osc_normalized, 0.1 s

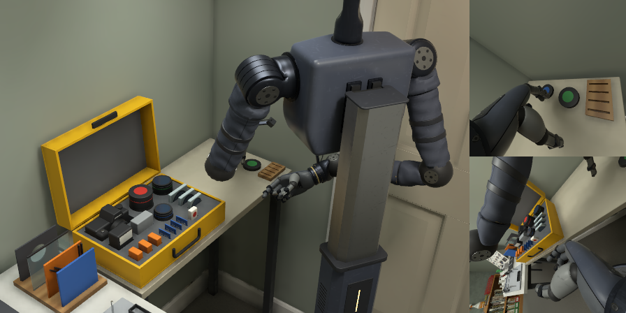R 174 112 159, -51 85 -9, 78 42 -47, 35, tips 15 12 124, 15 81 125, 7 44 74, -10 41 66, -21 39 59. L 535 70 86, -3 1 -100, -96 29 3, 87, tips 15 4 124, 24 -97 125, 6 -98 125, -10 -40 66, -22 -39 59. Base. Camera -1263 836 1290, 78 -32 -53, -37 -93 3

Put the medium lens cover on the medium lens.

[0.000, 0.000, 0.000, 0.000, 0.000, 0.000, 0.26, 0.000, 0.000, 0.000, 0.000, 0.000, 0.000, 0.000, 0.000, 0.000, 0.000, 0.000, 0.000, 0.000, 0.000, 0.000, 0.052, -0.091, -0.059, -0.006, 0.007, -0.069, -0.80, 0.000, 0.000, 0.000, 0.000, 0.000, 0.000, 0.000, 0.000, 0.000, 0.000, 0.000, 0.000, 0.000, 0.000, 0.000, 0.000, 0.000, 0.000]
